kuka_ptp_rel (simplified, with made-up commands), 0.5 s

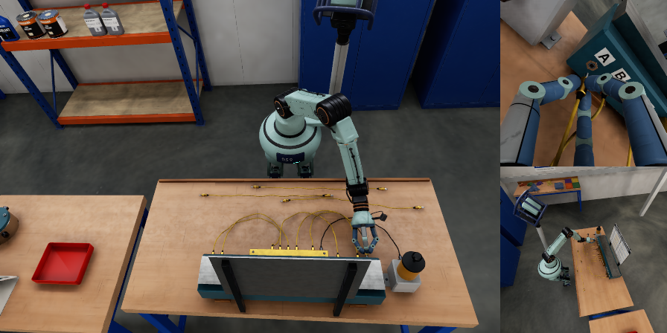R joints -32 46 103 38 -50 55, 630 281 60, 93 5 -35, 14 -96 25, 9, tips 0 -13 146, 9 5 145, -11 8 146. Torso joints 280. Base. Camera 1204 -18 1310, -62 -11 -78, -6 99 -10

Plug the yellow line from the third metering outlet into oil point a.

PTP_REL {A1 0.71, A2 3.02, A3 -1.62, A4 -4.39, A5 -6.07, A6 2.84}
GRIP(0.0)
